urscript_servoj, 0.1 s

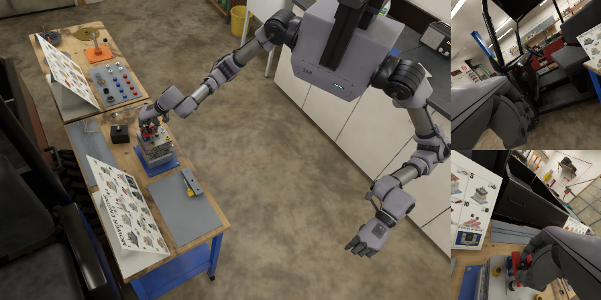R joints -3 35 97 1 -78 67, 429 -552 217, -2 -1 -100, 50 -86 0, 11, tips 15 28 124, 22 65 126, 5 44 74, -11 40 66, -27 37 59. L joints -25 42 124 23 -36 24, 436 359 280, 32 -14 -94, -94 9 -34, 0, tips 21 -44 80, 20 -47 125, 5 -44 74, -11 -40 66, -27 -37 60. Torso joints 676. Base. Camera 1036 167 1256, -55 -30 -78, -57 81 9
servoj([-0.0572, 0.6166, 1.6992, 0.0242, -1.3572, 1.1634]) # right
rq_move(227) # right
set_thumb([0.015, 0.028, 0.124]) # right
set_index([0.022, 0.065, 0.126]) # right
set_middle([0.005, 0.044, 0.074]) # right
set_ring([-0.011, 0.040, 0.066]) # right
set_little([-0.027, 0.037, 0.059]) # right
servoj([-0.4303, 0.7325, 2.1603, 0.4019, -0.6261, 0.4258]) # left
rq_move(255) # left
set_thumb([0.021, -0.044, 0.080]) # left
set_index([0.020, -0.047, 0.125]) # left
set_middle([0.005, -0.044, 0.074]) # left
set_ring([-0.011, -0.040, 0.066]) # left
set_little([-0.027, -0.037, 0.060]) # left
set_torso([0.676])
set_base([0.000, 0.000, 0.0000])

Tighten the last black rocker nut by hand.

servoj([-0.1792, 0.7689, 1.7492, 0.2526, -1.1042, 0.9346]) # right
set_index([0.022, 0.065, 0.125]) # right
set_ring([-0.012, 0.040, 0.065]) # right
set_little([-0.027, 0.038, 0.058]) # right
servoj([-0.4295, 0.7313, 2.1600, 0.3997, -0.6271, 0.4258]) # left
set_thumb([0.021, -0.045, 0.081]) # left
set_index([0.021, -0.047, 0.125]) # left
set_base([0.000, 0.000, 0.0001])
